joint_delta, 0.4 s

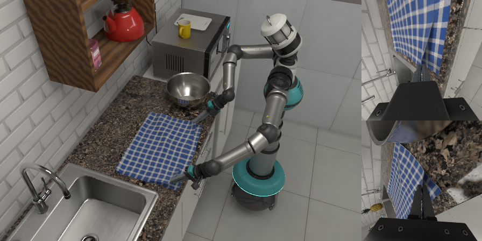R joints 92 -16 -113 90 40 -63 6, 395 259 954, 62 38 -69, -58 -37 -72, 2. L joints 94 96 -122 61 155 -29 -157, 364 673 952, 76 12 -64, -63 -10 -77, 2. Torso joints 277. Camera 8 1523 2241, 25 -67 -70, -93 -36 0

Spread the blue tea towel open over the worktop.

R448511490494448512484498 L421497555534337537699498 T499
